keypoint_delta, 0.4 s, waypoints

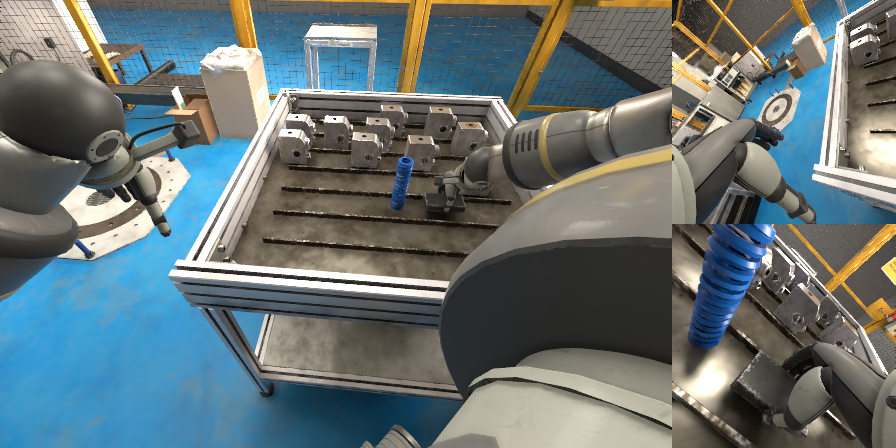R 288 510 569, 0 100 0, 8 0 100, 47, tips 12 9 105, 18 69 105, 3 70 105, -10 70 102, -23 65 92. L -256 277 291, 0 100 0, 64 0 -77, 81, tips 13 10 103, 18 -89 104, 3 -89 105, -11 -90 102, -24 -88 86. Camera 551, 0 73 69, 100 0 0

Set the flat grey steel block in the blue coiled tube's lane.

R499505499500501515501501485t505549480i498471493m501485496r500493499l500498500 L500500500
